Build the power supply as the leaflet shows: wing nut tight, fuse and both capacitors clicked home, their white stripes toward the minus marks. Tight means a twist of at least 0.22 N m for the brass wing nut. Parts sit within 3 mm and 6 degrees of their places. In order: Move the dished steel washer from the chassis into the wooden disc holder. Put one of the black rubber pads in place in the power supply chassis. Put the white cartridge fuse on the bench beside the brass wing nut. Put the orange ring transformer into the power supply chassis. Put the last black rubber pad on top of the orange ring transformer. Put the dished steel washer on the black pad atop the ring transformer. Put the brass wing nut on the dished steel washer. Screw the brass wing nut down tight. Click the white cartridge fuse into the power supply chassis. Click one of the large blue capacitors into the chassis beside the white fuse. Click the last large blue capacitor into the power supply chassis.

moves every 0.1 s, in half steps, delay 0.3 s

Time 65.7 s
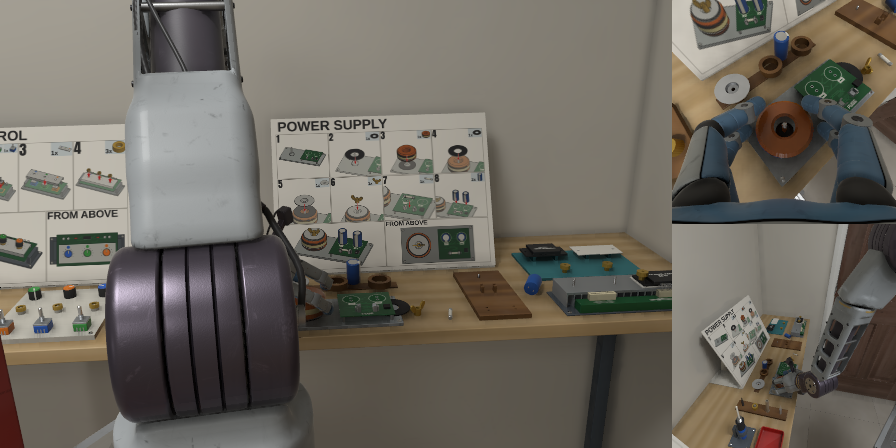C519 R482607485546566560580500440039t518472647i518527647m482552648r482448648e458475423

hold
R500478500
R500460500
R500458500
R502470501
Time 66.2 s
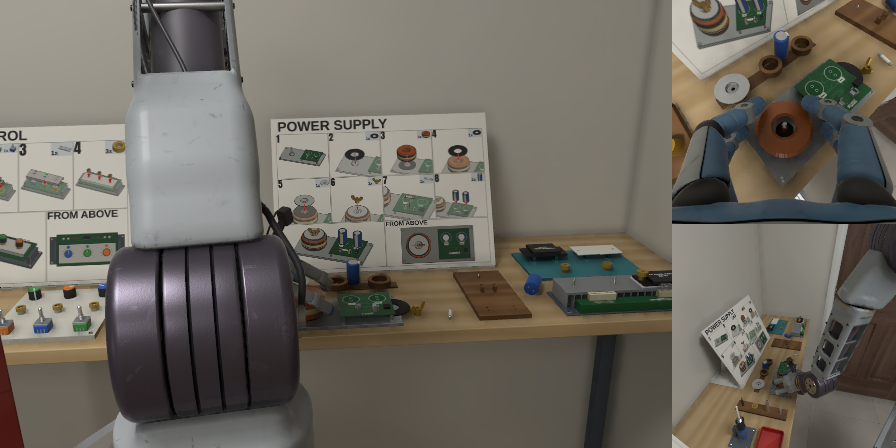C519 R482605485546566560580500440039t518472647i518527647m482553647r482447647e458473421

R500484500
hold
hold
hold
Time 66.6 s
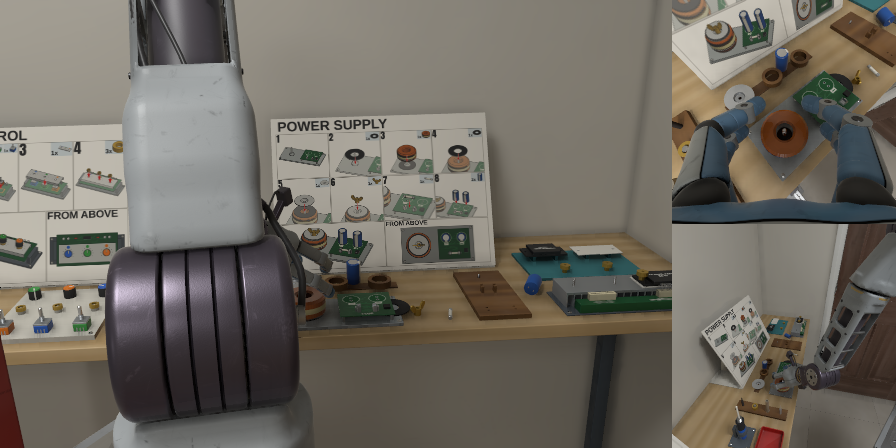C519 R482598485545566560580500440039t518472647i518527647m482553647r482447647e460469416

Rt500497501i500503501m500501500r500499500
Rt500487503i500514503m500506500r500494500
Rt500474504i500529503m500514501r500486501
Rt500464501i500535501m500518500r500482500
Rt500468497i500532497m500515499r500485499
Ri500520496
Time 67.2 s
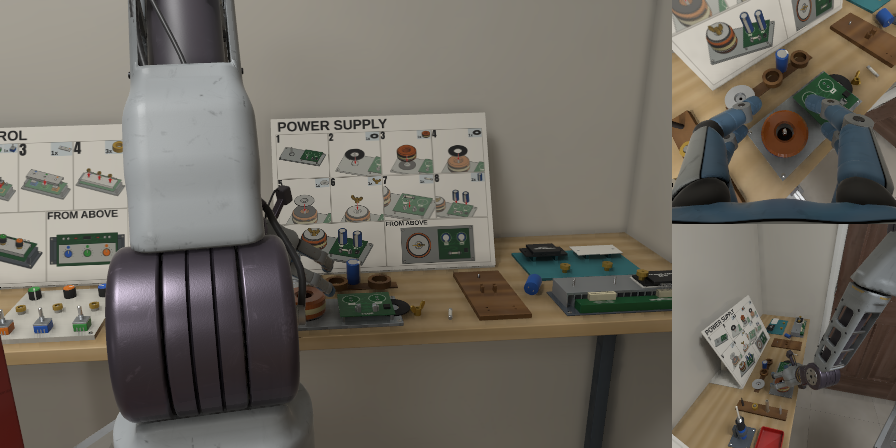C519 R482598485546565560580500440067t518459650i518541650m482559648r482441647e459469416

Rt500491497
hold
hold
R531486511499494509500t500509500i500497500m500496500r500504500
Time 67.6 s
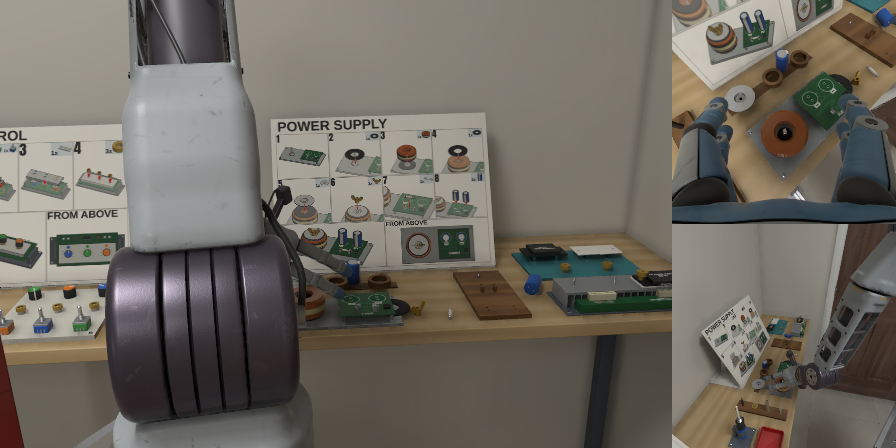C519 R482598485546565560580500440126t518427647i518572647m482574647r482426646e459469416

R564474521498488520500t500513500i500493500m500493500r500508500
R584478523497486526500t500512500i500491500m500490500r500510500
R584490523498484527500t500508500i500490500m500490500r500510500
R580498521499486522500t500506500i500490500m500490500r500510500
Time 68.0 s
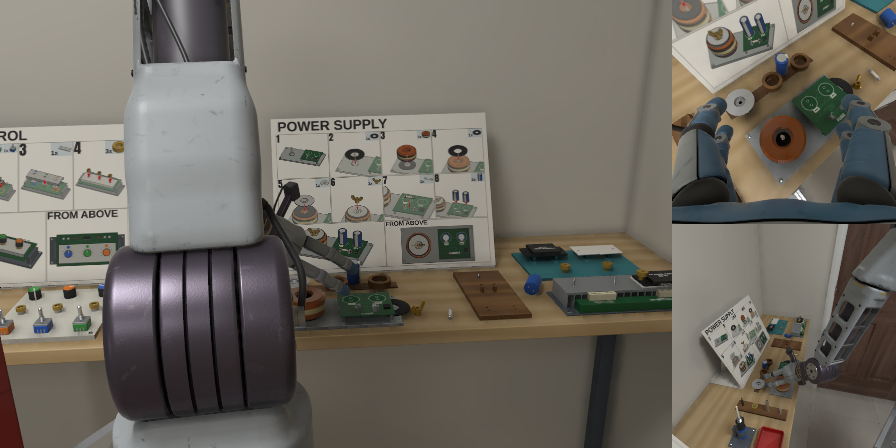C519 R489596487539569562582505443120t518434647i518570647m482570647r482430647e467466413

R569504517498488520500i500489500m500490500r500510500
R554512515499490518500t500504500i500489500m500489500r500511500
R544518512498490515500t500505500i500489500m500489500r500511500
R530526508498492511500t500506500i500496500m500496500r500505500
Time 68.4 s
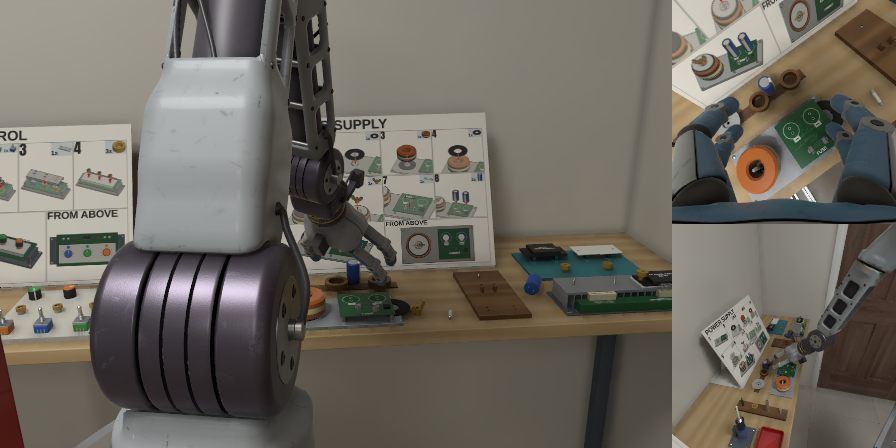C519 R505595492520575564585518451097t518443647i518557647m482557647r482443647e483464410

R518528506500494507500t500507500i500496500m500496500r500505500
R507520504t500502500i500499500m500499500r500501500
Rt500503500i500488499m500487499r500513499
Rt500498500i500500499m500499500r500501500
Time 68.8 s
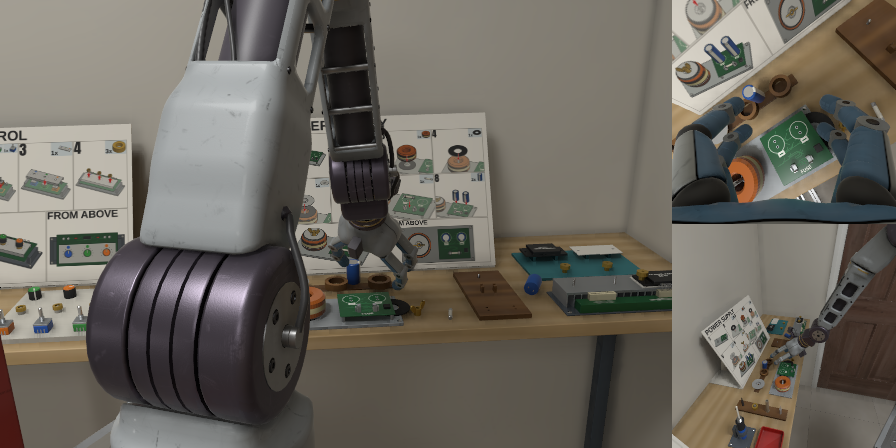C519 R512600494510576564586525456082t518450647i518548647m482549647r482452647e492468413

Rt500502500i500500499m500499500r500499500
R498502499499500502500t500502500i500499500m500499500r500501500
R499508497t500513499i500483499m500483498r500517498
R501516498t500501500i500501501m500501500r500499500
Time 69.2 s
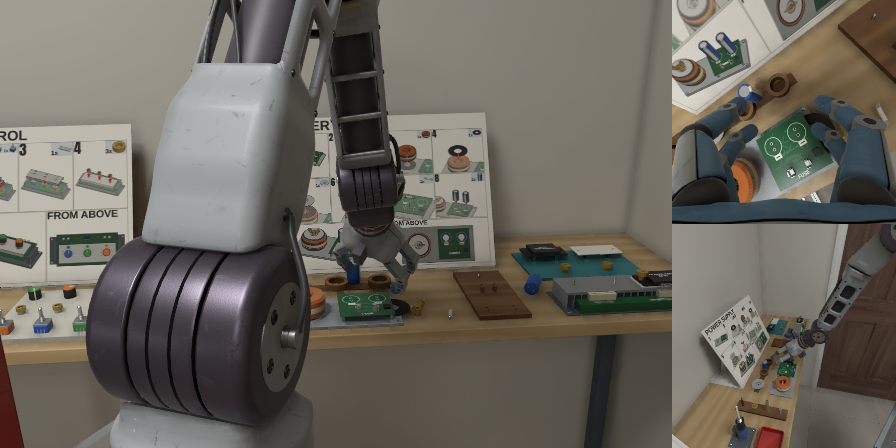C519 R512601494510576564586526456077t518451647i518544646m482544647r482456647e493469414

R501520498500502500500t500499499
R500520500t500496500
R500518500
R500512500
